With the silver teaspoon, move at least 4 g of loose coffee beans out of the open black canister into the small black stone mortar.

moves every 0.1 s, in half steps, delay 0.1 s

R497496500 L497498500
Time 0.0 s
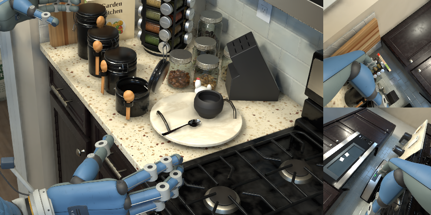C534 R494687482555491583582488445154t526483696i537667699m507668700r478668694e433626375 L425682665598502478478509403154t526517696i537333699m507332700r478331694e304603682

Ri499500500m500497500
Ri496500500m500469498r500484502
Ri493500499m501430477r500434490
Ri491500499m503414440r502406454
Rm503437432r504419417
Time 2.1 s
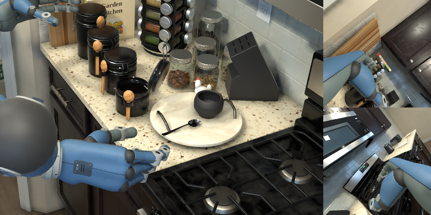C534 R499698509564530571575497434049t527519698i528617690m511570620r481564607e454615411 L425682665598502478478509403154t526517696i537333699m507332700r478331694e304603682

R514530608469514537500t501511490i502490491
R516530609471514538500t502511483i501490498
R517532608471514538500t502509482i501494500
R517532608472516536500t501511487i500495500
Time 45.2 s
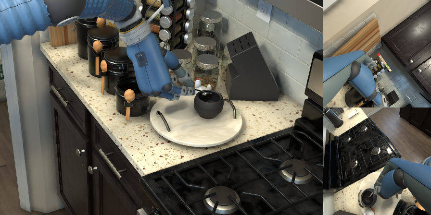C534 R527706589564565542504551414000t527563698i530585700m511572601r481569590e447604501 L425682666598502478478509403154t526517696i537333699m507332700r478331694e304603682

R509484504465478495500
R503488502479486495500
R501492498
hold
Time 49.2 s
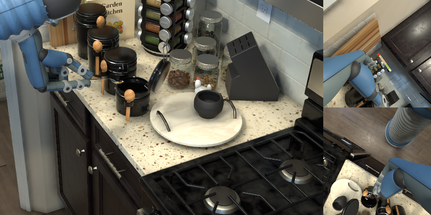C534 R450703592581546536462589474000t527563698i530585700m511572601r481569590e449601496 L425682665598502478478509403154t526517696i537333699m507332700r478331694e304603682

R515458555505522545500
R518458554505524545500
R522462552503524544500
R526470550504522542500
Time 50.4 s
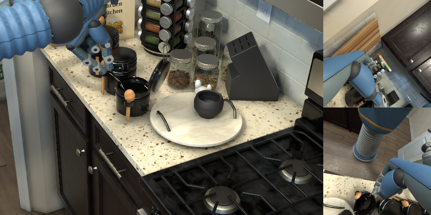C534 R464706611540591512410541487000t527563698i530585700m511572601r481569590e445624512 L425682666598502478478509403154t526517696i537333699m507332700r478331694e304603682

R525538506
R516532502
R508528499504500488500
R504524498507500480500
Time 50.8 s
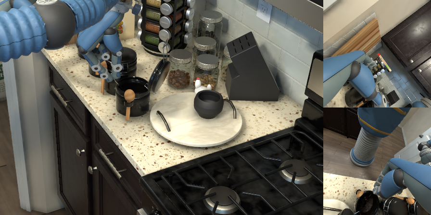C534 R469713613532594509407533486000t527563698i530585700m511572601r481569590e441629518 L425682666598502478478509403154t526517696i537333699m507332700r478331694e304603682

R502520497509500477500
R506514499509498480500
R512506501508498486500
R518502503506498492500
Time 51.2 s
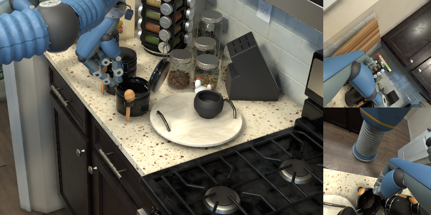C534 R470717614544589513412545487000t527563698i530585700m511572601r481569590e444627513 L425682665598502478478509403154t526517696i537333699m507332700r478331694e304603682

R521500505503500495500
R520500502503500495500
R513500502505500493500
R510500500504500491500
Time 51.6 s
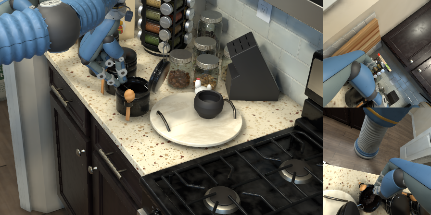C534 R473717615546587515413548488000t527563698i530585700m511572601r481569590e444627513 L425682666598502478478509403154t526517696i537333699m507332700r478331694e304603682

R507500497505500486500
R501500496507500483500
R491500491507500480500
R485500490509500477500
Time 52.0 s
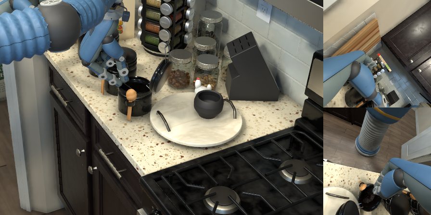C534 R474717615553583517417555489000t527563698i530585700m511572601r481569590e446625510 L425682666598502478478509403154t526517696i537333699m507332700r478331694e304603682

R479500488510500475500e514490473
R473500486511498474500
R467504484514496470500
R466508483514494466500t504519493
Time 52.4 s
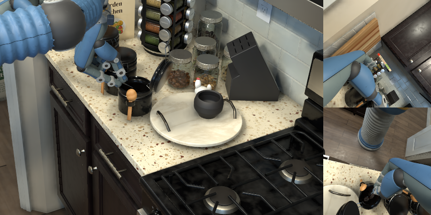C534 R472717614565573521426567493000t527563698i530585700m511572601r481569590e449621504 L425682665597502478478509403154t526517696i537333699m507332700r478331694e304603682

R465514480515492462500
R465518477516492460500
R469522475517488458500
R470524474519486459500
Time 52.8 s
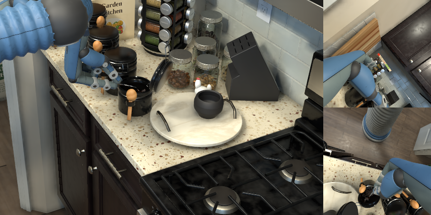C534 R468719612579555529444583497000t527563698i530585700m511572601r481569590e450616501 L425682666598502478478509403154t526517696i537333699m507332700r478331694e304603682

R478524472519484459500
R482524470519480459500
R489522467519478462500
R494520467520474465500
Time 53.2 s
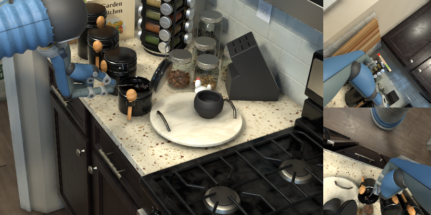C534 R466722609586530541465594503000t527563698i530585700m511572601r481569590e451616499 L425682665598502478478509403154t526517696i537333699m507332700r478331694e304603682

R498512464520472468500
R502504462518470471500
R502498467515472476500
R502494472510478483500
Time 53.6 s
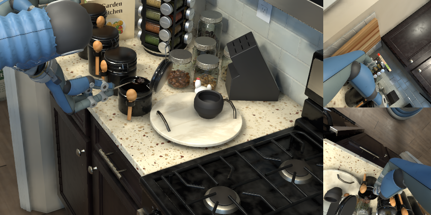C534 R465723605582509557482598510000t527563698i530585700m511572601r481569590e455621492 L425682665597502478478509403154t526517696i537333699m507332700r478331694e304603682

R503494482507486490500
R500494490
hold
hold
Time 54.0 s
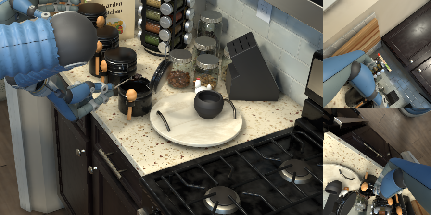C534 R465722603577502563486598513000t527563698i530585700m511572601r481569590e457622487 L425682665598502478478509403154t526517696i537333699m507332700r478331694e304603682

hold
hold
hold
hold
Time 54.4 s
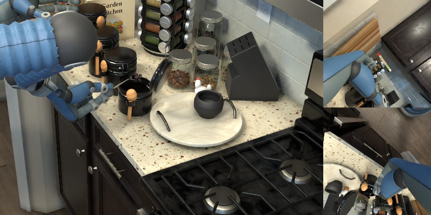C534 R465722603577502563486598513000t527563698i530585700m511572601r481569590e457622487 L425682666598502478478509403154t526517696i537333699m507332700r478331694e304603682

hold
hold
hold
R497492490
R496486482498502499500
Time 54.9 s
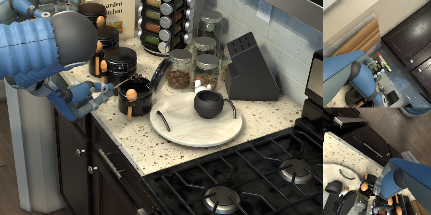C534 R465722603577502563486598513000t527563698i530585700m511572601r481569590e457622487 L425682665598502478478509403154t526517696i537333699m507332700r478331694e304603682

R492474467498504499500
R488464452497506500500
R486452436497508500500
R487448425496510502500
